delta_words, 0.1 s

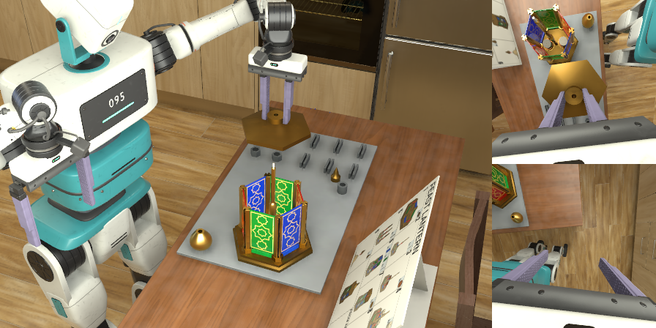R -359 830 917, 0 100 0, -57 0 -82, 128. L 66 860 1316, -1 100 0, -93 -1 37, 43. Base. Camera 1997, -1 61 79, 100 1 0

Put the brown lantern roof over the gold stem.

R left 1 L right 8 up 32 near 13 tipaway 0 close 10 B500500500
